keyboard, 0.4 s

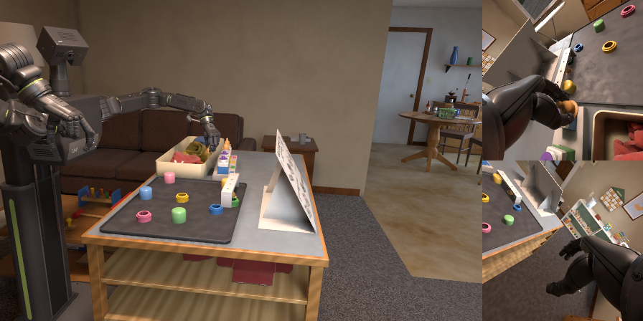R -376 188 729, 0 100 0, 98 0 18, 56, tips 13 5 105, 20 74 105, 5 74 105, -9 34 55, -18 33 50. L -129 374 1489, 0 100 -1, -55 1 83, 20, tips 13 -22 104, 20 -55 106, 5 -55 105, -8 -35 47, -18 -35 42. Base. Camera 521, 1 27 96, 100 -4 0

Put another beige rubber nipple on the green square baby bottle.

L> d43 r4 w65 q5 x15
